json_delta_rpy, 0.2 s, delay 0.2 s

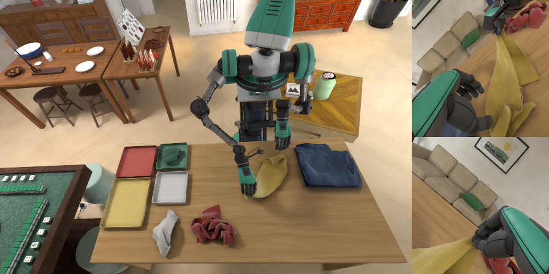R 681 -131 138, 44 9 -89, 88 18 45, 0, tips 16 43 124, 22 47 124, 4 52 127, -13 47 122, -28 49 110. L 422 37 176, 14 -1 -99, -99 10 -14, 44, tips 15 -17 124, 21 -77 125, 4 -76 125, -13 -77 121, -28 -78 109. Base. Camera 1069 -267 1108, -61 -8 -79, -1 100 -9

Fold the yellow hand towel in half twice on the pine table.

{"right": {"position": {"x": 3.4, "y": 8.3, "z": -1.1}, "rotation": {"roll": 0.4, "pitch": -1.4, "yaw": 0.5}}, "left": {"position": {"x": -1.2, "y": -21.5, "z": -6.5}, "rotation": {"roll": 0.1, "pitch": -0.1, "yaw": 1.8}}}
